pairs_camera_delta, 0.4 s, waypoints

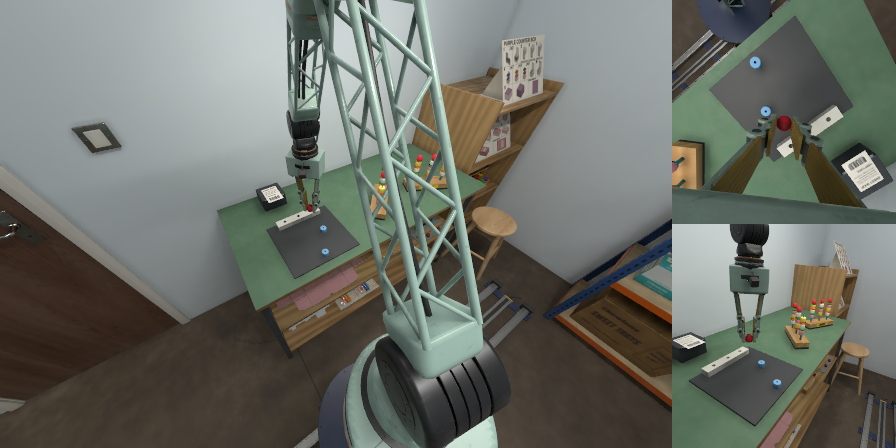R -109 -78 940, -1 69 72, -98 -17 14, 27. Camera 785, 0 -69 -72

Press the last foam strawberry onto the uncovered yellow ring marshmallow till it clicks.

position x=+134 y=-65 z=+5 rotation rx=+0.2 ry=+0.7 rz=-0.6 grip=-10
